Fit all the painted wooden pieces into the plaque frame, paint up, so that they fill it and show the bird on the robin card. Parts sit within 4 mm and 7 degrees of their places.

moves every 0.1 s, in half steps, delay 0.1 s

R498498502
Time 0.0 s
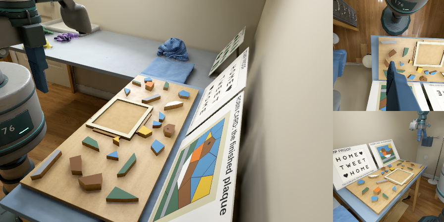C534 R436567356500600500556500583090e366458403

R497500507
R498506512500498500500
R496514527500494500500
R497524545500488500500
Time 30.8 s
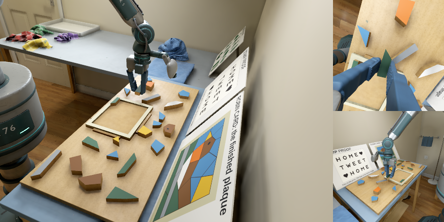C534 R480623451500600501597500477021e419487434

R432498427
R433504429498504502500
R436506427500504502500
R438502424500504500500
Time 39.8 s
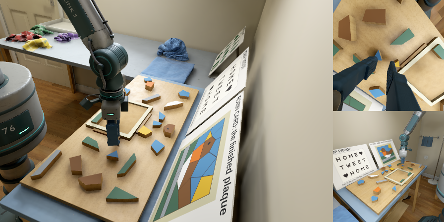C534 R470622380500600500477500597029e414482396

R518498469500446498500
R518498469500446498500
R516498469498448500500
R516498469498448500500
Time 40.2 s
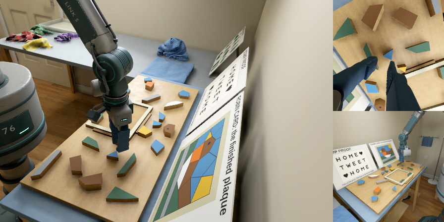C534 R474622373500600500442500581029e416484392

R516498471500450500500
R514498474500456500500
R513498476500462500500
R509498480500466498500
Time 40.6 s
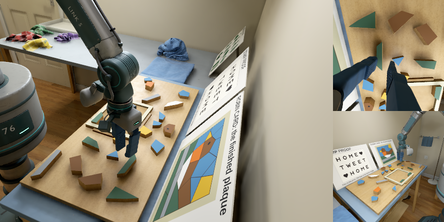C534 R477622368499600501418499558029e417487389

R508500485500472498500
R504502487498478500500
R502510490498486500500
R501518494500492498500
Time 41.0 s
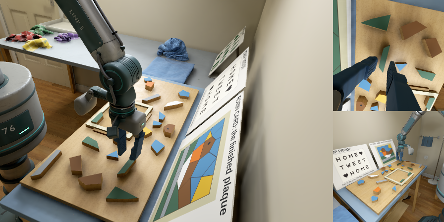C534 R479624365499600500410500543029e419489388

R497524496500496498500
R496526499500498500500
R496520501
R498510500
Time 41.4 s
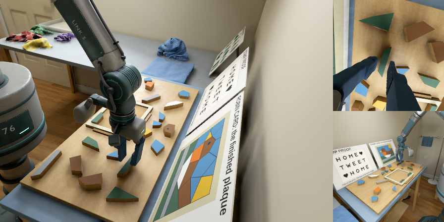C534 R479629364500600500409500541029e421492386

R498502500
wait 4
R498498500
hold
hold
R498498500
R500500500
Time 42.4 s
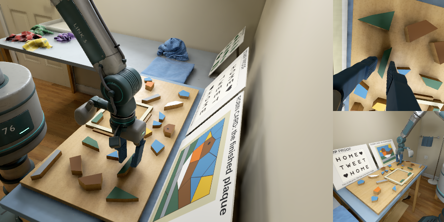C534 R479630364500600500409500541029e421492386

R502504500
R502508500
R500510500500498498500
R498508500
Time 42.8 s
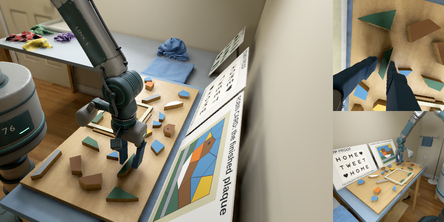C534 R480632364500600500409500541029e423494386

R498508500500500500500
R498508500
R498510500
R498510498
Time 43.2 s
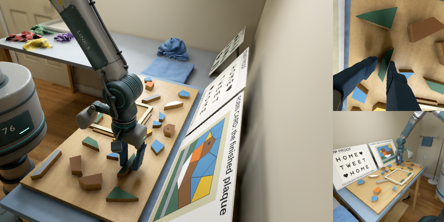C534 R480634364500600500409500541029e424495386

R498508498
R498504500
R498502500
hold
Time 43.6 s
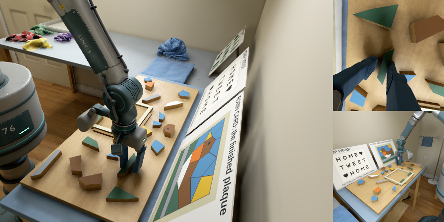C534 R480636364500600500409500541029e424496385

hold
R498496500500500500486
hold
hold
hold
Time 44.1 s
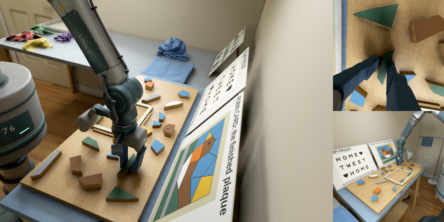C534 R480636364500600500409500541018e424496385

hold
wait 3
R496484501
R496468499
R500452500
